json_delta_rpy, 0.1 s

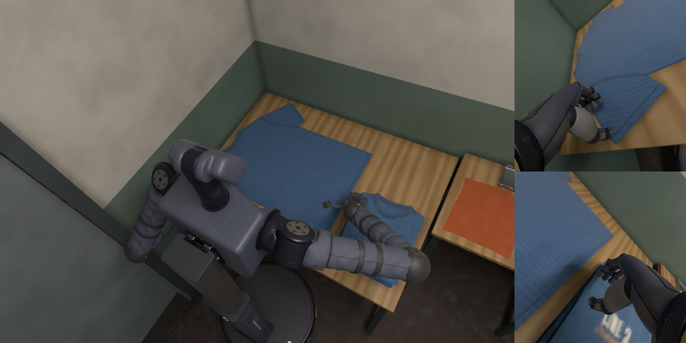R 452 -244 902, 0 0 -100, 97 25 1, 44, tips 15 18 125, 21 76 125, 4 76 125, -12 77 122, -28 79 109. L 244 338 848, 0 0 -100, -97 -25 0, 49, tips 15 -15 125, 21 -79 126, 4 -79 125, -12 -80 122, -28 -82 109. Base. Camera -196 -456 2243, 38 41 -83, 54 -83 -16

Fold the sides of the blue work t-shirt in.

{"right": {"position": {"x": -10.2, "y": 10.8, "z": -1.7}}, "left": {"grip": 0.52}}
